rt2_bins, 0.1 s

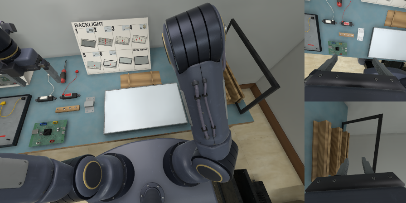R 489 -382 235, 24 -85 -48, 17 -45 88, 40. L 388 339 334, 0 0 -100, 0 -100 0, 110. Base. Head -8 62. Camera 36 -9 736, 47 -7 -88, -15 -99 0

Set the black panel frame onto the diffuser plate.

0 128 121 132 117 123 122 161 128 128 128 128 128 128 0 128 128 128 128 128
